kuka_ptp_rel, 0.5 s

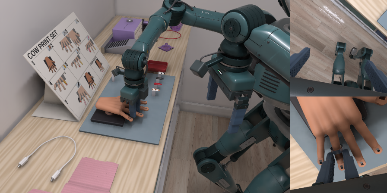R joints 104 16 -111 76 -72 77 -87, 527 -65 62, 0 0 -100, -62 -79 0, 18. L joints 127 52 -92 109 -59 107 -118, 367 219 277, 0 0 -100, 0 -100 0, 110. Torso joints 290. Base. Camera 635 644 666, -16 -78 -60, -98 19 1

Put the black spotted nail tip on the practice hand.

R: PTP_REL {A1 -0.15, A2 0.18, A3 0.00, A4 -0.62, A5 -0.01, A6 0.15, A7 -0.74}
